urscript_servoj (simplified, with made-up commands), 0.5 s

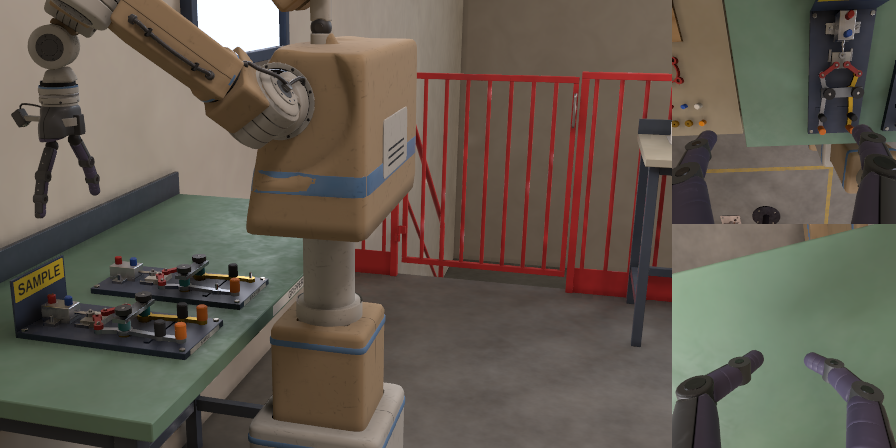R joints 103 83 -124 119 -70 -9 49, 242 -465 922, 0 1 -100, 25 97 1, 39, tips 0 -28 146, 0 27 147. L joints 143 41 -128 117 -74 34 -112, 338 313 1153, 0 0 -100, 0 -100 0, 126, tips 0 75 146, 0 -74 147. Torso joints 588. Base. Camera -429 1424 1472, 27 -92 -27, -96 -28 0
right: servoj([1.7937, 1.4468, -2.1659, 2.0849, -1.2175, -0.1543, 0.8536])
right: rq_move(177)
right: set_thumb([0.000, -0.028, 0.146])
right: set_index([0.000, 0.027, 0.147])
left: servoj([2.5029, 0.7195, -2.2291, 2.0445, -1.2871, 0.5903, -1.9592])
left: rq_move(0)
left: set_thumb([0.000, 0.075, 0.146])
left: set_index([0.000, -0.074, 0.147])
set_torso([0.588])
set_base([0.000, 0.000, 0.0000])

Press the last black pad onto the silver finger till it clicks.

right: servoj([1.7390, 1.5820, -2.1118, 1.5370, -1.1933, 0.0107, 0.1786])
left: servoj([2.5016, 0.7179, -2.2297, 2.0427, -1.2871, 0.5898, -1.9601])
set_base([0.000, 0.000, -0.0007])
